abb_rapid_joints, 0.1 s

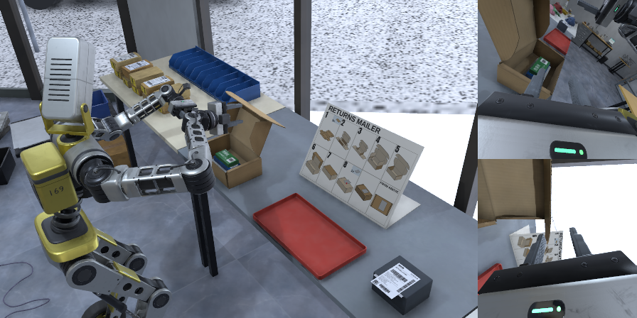R joints 102 46 -94 115 25 -62 -22, 590 -130 1102, 96 14 -23, 19 27 95, 47. L joints 47 31 -22 74 110 -82 -46, 543 135 971, 9 -96 -26, -93 -17 32, 47. Torso joints 347. Base. Camera -191 -1436 1948, 42 71 -57, 83 -55 -7
T_ROB_R: MoveAbsJ [101.9,45.6,-94.2,114.8,24.8,-61.8,-21.5], vmax, fine, tool0;
T_ROB_R: g_MoveTo 47.4;
T_ROB_L: MoveAbsJ [46.9,31.0,-21.7,73.6,109.9,-81.9,-46.2], vmax, fine, tool0;
T_ROB_L: g_MoveTo 47.2;
Set_torso [346.8];
Set_base [0.0,0.0,0.0];

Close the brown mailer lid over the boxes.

T_ROB_R: MoveAbsJ [102.0,44.3,-94.1,113.1,26.4,-63.9,-21.2], vmax, fine, tool0;
T_ROB_L: MoveAbsJ [50.1,33.6,-24.1,78.3,104.0,-80.8,-43.1], vmax, fine, tool0;
